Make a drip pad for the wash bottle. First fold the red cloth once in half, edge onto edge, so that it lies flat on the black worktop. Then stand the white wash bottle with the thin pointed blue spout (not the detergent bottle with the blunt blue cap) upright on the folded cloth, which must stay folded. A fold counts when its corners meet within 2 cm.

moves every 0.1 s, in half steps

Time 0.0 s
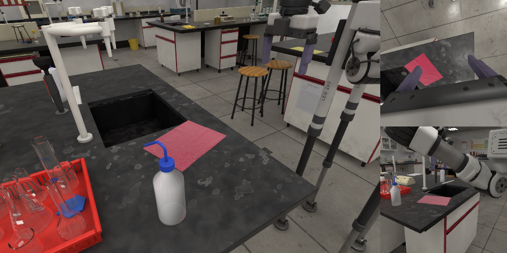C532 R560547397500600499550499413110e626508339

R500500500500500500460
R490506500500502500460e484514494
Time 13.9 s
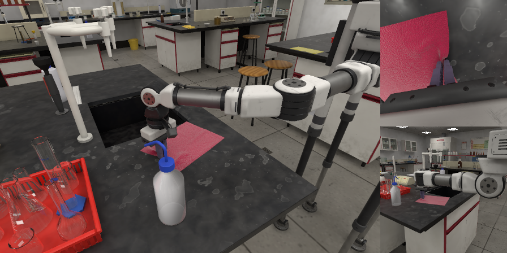C532 R471621395500600499433499426005e558558373

R500508500502500499500
hold
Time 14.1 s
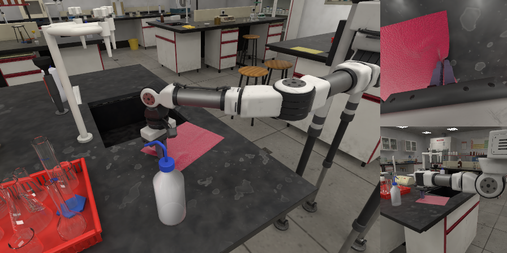C532 R471621395500600500433500426005e558559373

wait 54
R500502500
hold
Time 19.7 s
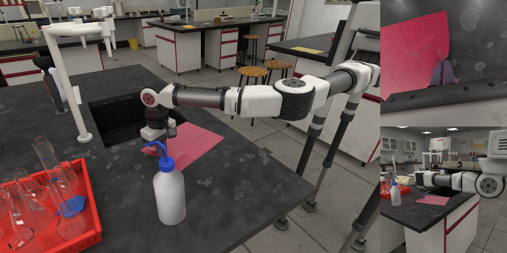C532 R471621395500600500433500426005e558559373

hold
R501500502500500500495
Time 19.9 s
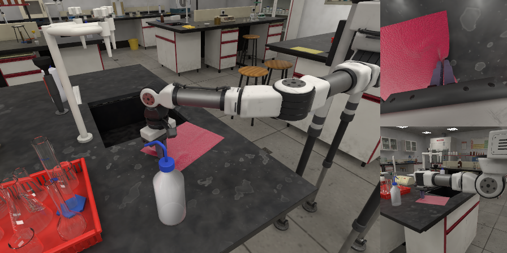C532 R471621395500600500433500426005e558559373

hold
hold
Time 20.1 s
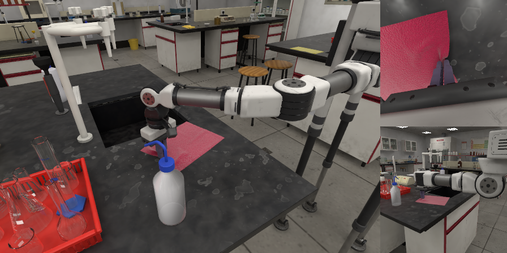C532 R471621395500600500433500426005e558558373

hold
hold
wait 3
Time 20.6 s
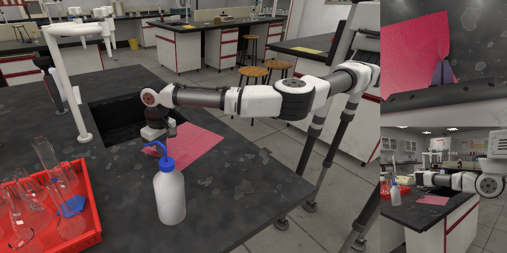C532 R471621395500600500433500426002e558558373

R500496500496500505500
R501492502491498509500
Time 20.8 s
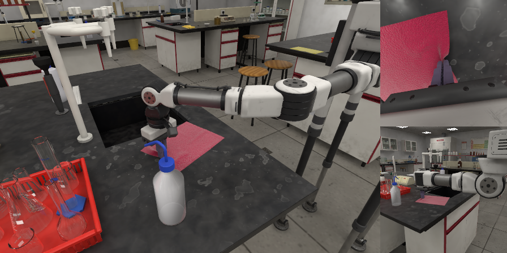C532 R471620395498600498433497426002e559558372

R504488502486500512500
R505488504482500515500
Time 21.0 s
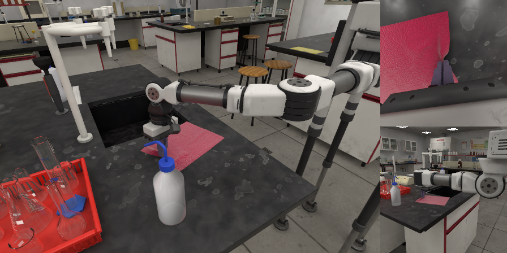C532 R471619396493599493434490426002e560557370

R505488504480500517500
R505490507482500515500
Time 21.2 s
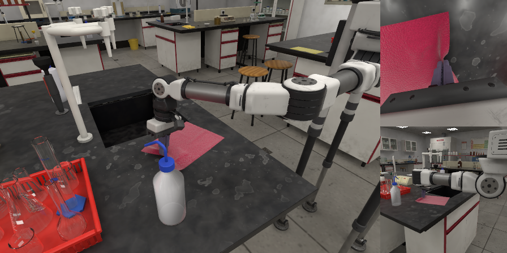C532 R472618396487598486435481427002e561556367

R505490507482500515500
R506492508481500518500
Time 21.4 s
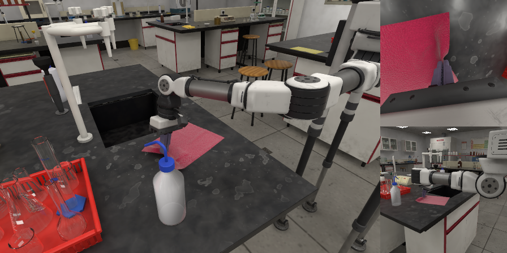C532 R472617397481596479436472428002e562554366

R508492511481500518500e506480491
R511492512480500517500e505478494
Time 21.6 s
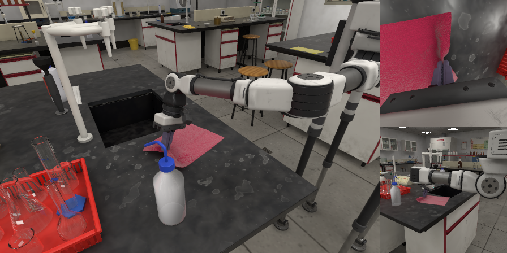C532 R473616398475593473438463431002e563552365

R512492514480500517500e500478500
R512494514480500517500
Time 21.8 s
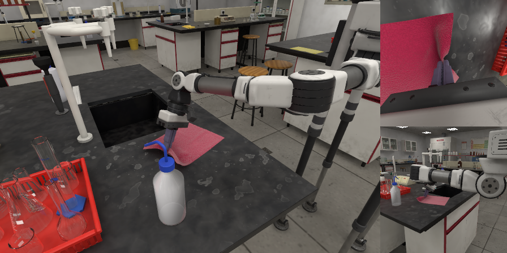C532 R475615400469589466441454434002e564550364

R512494514478500518500
R513496515478500518500
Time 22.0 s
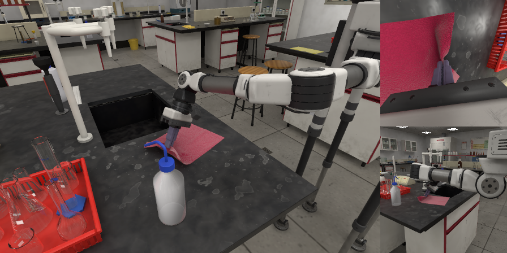C532 R476615401465585461443448436002e563549365

R514496517478500518500
R514496517478498518500
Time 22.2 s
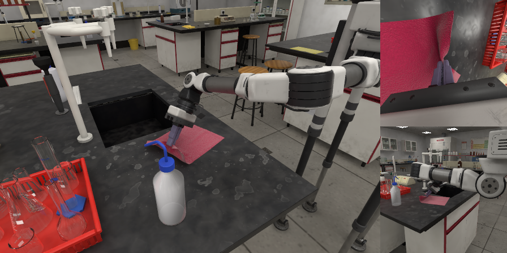C532 R477614402459579455447439441002e563548366

R519494523482498515500
R527494532486500512500
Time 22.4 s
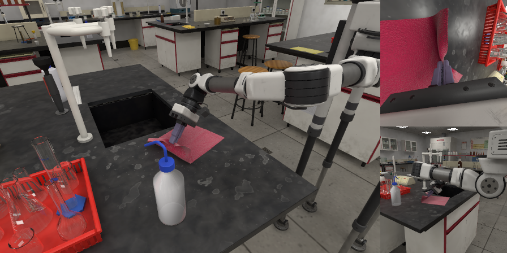C532 R480613406454572449452431446002e562547367

R537494542e490490517
R546494551e490492517
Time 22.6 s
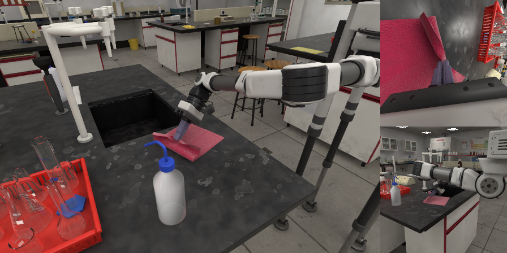C532 R484613410453571447453429447002e561546369

R550494558e488494521
R553496561
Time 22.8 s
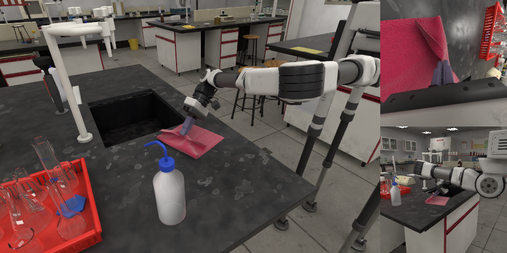C532 R490612416453571448453429447002e560546370

R553500561
R551504559
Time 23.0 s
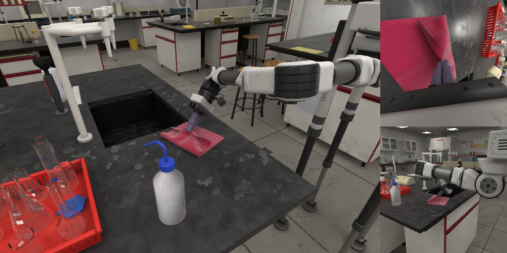C532 R494612421453571448453429447002e558546373

R548512554e483510529
R543518551e483494534
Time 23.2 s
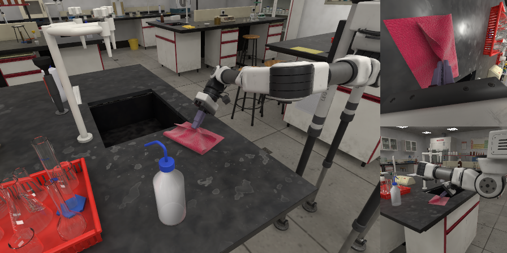C532 R500614428453571448453429447002e557547376

R534518542e483480539
R523516530e488488528
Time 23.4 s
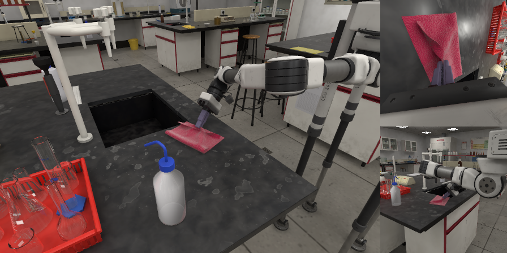C532 R503615431453571447453429447002e555545380

R513510515e493498517
Re498504504
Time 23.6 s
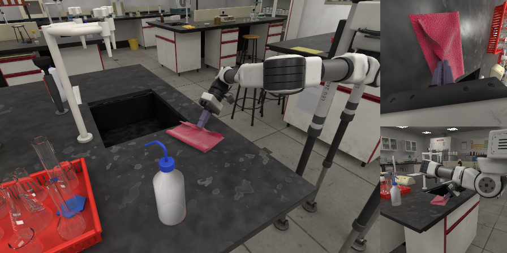C532 R505616433453571447453429447002e554545381

hold
hold
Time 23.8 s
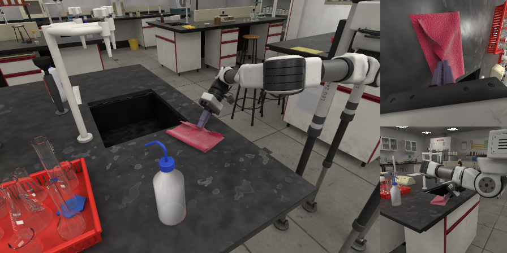C532 R505617433453571447453430447002e554545381

hold
hold
R500500500500500500516
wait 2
